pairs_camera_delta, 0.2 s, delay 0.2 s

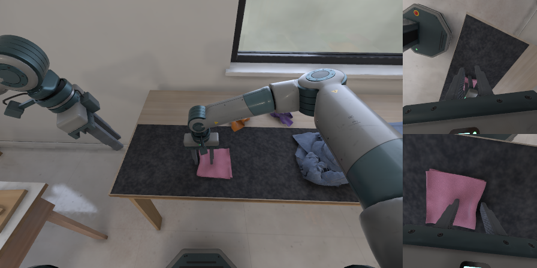R 11 120 745, 7 66 75, -100 3 7, 57. L -250 22 491, 23 54 81, -48 -66 58, 28. Base. Head 0 49. Camera 663, 0 -66 -75

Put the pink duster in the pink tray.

R: position x=+0 y=+5 z=+6 rotation rx=+0.1 ry=-0.1 rz=+0.0 | L: position x=+0 y=+0 z=+0
